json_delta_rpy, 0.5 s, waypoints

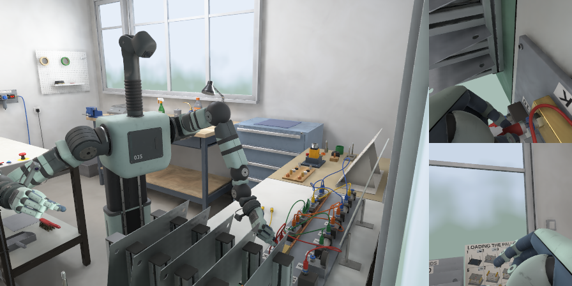R 446 -389 319, 57 72 -41, 81 -38 46, 17, tips 12 19 105, 13 60 105, 5 37 62, -8 34 55. L 625 182 79, 66 42 -62, -57 82 -4, 1, tips 13 -29 104, 13 -49 106, 6 -37 54, -8 -36 48. Base. Camera 1160 -512 632, -75 62 -25, 64 77 -1

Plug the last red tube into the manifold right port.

{"right": {"position": {"x": 0.0, "y": 1.1, "z": 0.3}, "rotation": {"roll": 0.0, "pitch": 0.1, "yaw": 0.0}, "thumb": {"thumb_x": -0.1, "thumb_y": -0.3, "thumb_z": 0.1}, "index": {"index_x": -0.6, "index_y": 0.1, "index_z": -0.4}, "middle": {"middle_x": 0.0, "middle_y": 0.1, "middle_z": 0.2}, "ring": {"ring_x": 0.0, "ring_y": 0.0, "ring_z": 0.1}}, "left": {"position": {"x": -1.2, "y": 1.4, "z": -7.0}, "rotation": {"roll": -0.1, "pitch": 0.3, "yaw": 0.0}, "grip": 0.00, "thumb": {"thumb_x": 4.6, "thumb_y": -27.6, "thumb_z": -13.5}, "index": {"index_x": 5.9, "index_y": 28.8, "index_z": -16.0}, "middle": {"middle_x": -0.1, "middle_y": 0.0, "middle_z": -0.2}, "ring": {"ring_x": 0.0, "ring_y": 0.5, "ring_z": 0.3}}, "base": {"forward": 0.4, "left": -0.6, "turn_left": 0.1}}
